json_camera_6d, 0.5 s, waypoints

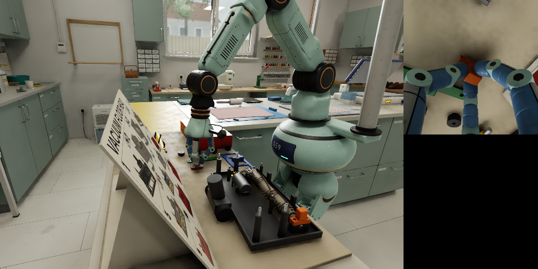R -13 87 706, -5 95 31, -95 4 -30, 11, tips 0 -12 146, 12 6 147, -12 7 147. Base. Camera 353, 2 -94 -33
{"arm": {"position": [-0.013, 0.087, 0.706], "rotation": [0.299, 0.310, -0.903, -0.953, 0.043, -0.301], "gripper": 0.011, "thumb": [0.000, -0.012, 0.146], "index": [0.012, 0.006, 0.147], "middle": [-0.012, 0.007, 0.147]}, "base": [0.000, 0.000, 0.000]}

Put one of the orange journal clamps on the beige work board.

{"arm": {"position": [-0.014, 0.088, 0.706], "rotation": [0.303, 0.309, -0.901, -0.951, 0.041, -0.305], "gripper": 0.016, "thumb": [0.000, -0.015, 0.146], "index": [0.015, 0.008, 0.147], "middle": [-0.015, 0.008, 0.147]}, "base": [0.000, 0.000, 0.000]}
